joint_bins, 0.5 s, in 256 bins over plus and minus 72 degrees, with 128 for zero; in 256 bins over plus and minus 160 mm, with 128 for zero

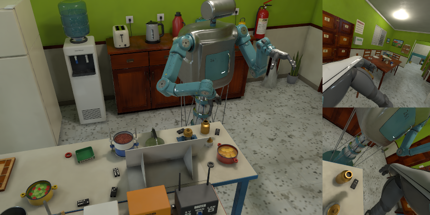R joints 31 42 -23 104 88 -98 -86, 390 -222 226, 19 10 -98, -51 86 -1, 96, tips 15 -27 114, 21 121 115, 4 121 116. L joints 32 16 -17 139 1 -93 87, 504 159 458, 66 -57 -50, -71 -69 -14, 96, tips 15 12 123, 21 -106 124, 4 -106 125. Torso joints 409. Base. Camera 1385 -1122 1097, -74 40 -54, 48 87 -2

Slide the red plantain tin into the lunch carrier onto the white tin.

128 128 128 128 128 128 128 255 128 128 128 128 128 128 128 128 128 128 128 128 128 128 128 128 255 128 128 128 128 128 128 128 128 128 128 138 153 127
